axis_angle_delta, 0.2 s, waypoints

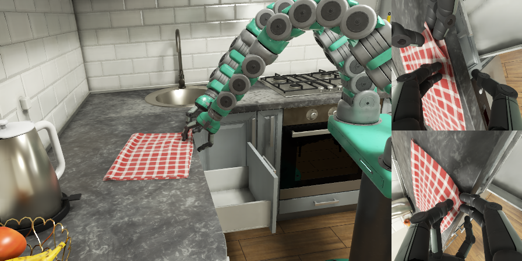R 752 -101 880, 54 40 -74, -59 -45 -67, 11, tips 0 -15 146, 12 14 147, -12 13 146. L 739 -27 844, 60 -15 -79, -77 19 -61, 55, tips 0 37 145, 12 -36 147, -12 -36 147. Camera 598 1085 1324, 11 -93 -36, -99 -9 -6

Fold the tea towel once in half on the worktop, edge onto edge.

right position: -1.2 -1.0 0.3; gripper: 1.7; thumb: 0.0 -0.4 0.0; index: 0.0 0.2 -0.1; middle: 0.0 0.3 0.0
left position: 0.0 0.0 0.0; gripper: 5.5; thumb: 0.0 0.0 0.0; index: 0.0 0.1 0.0
